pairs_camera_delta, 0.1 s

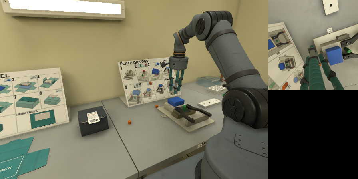R 250 2 786, 2 92 40, 74 26 -62, 37. Base. Camera 1222, -4 -94 -34

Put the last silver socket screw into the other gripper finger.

position x=-1 y=+28 z=+16 rotation rx=-3.8 ry=-5.0 rz=-3.5 | base forward=+0 left=+0 turn_left=+0.0
